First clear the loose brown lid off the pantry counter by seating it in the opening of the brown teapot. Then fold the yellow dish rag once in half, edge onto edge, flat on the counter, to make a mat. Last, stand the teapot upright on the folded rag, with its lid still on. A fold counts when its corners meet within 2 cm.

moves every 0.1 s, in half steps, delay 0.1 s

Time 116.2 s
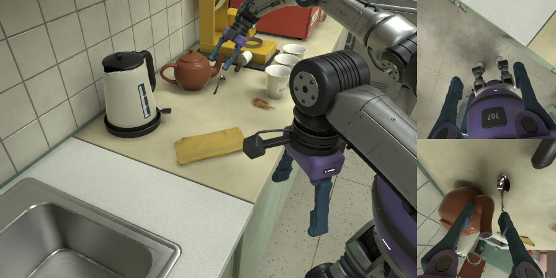C539 R510636535446577467574525438052e575558490 L536602336500600500469500595100e575563268

R496496507501502502500
R489490520
R487490527506500498500
R486492531516500497500
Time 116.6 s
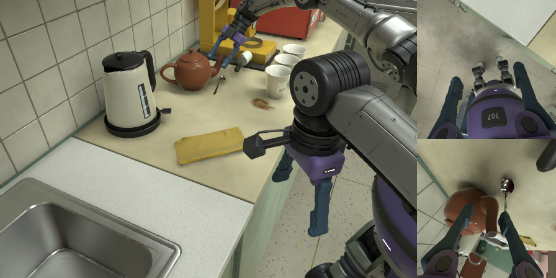C539 R508635538446578469574526438052e575562491 L536602336500600500469500595100e575563268

R486492531524502497500
R486492529529504498500
R483494528529504498500
R483496528528502496500
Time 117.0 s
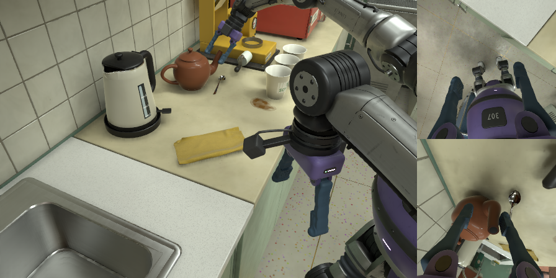C539 R505633545447584486573537443052e573558489 L536602336500600500469500595100e575563268

R481498526528502496500
R480498525528504496500
R479498523528504496500
R479496521528504496500
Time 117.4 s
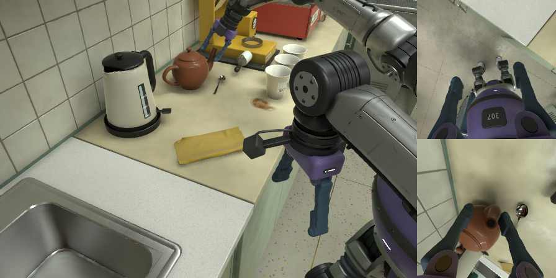C539 R501633550450586505574546450052e569554485 L536602336500600500469500595100e575563268

R476498519528502496500
R474498518528502496500
R476498517526504497500
R475498515524504497500
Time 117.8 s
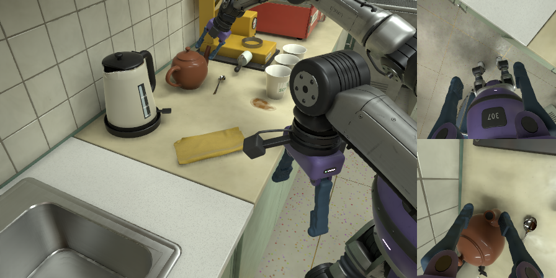C539 R496632554453585524574553459052e564553481 L536602336500600500469500595100e575563268

R476498511524502497500
R478498510522502498500
R485500506514502498500
hold
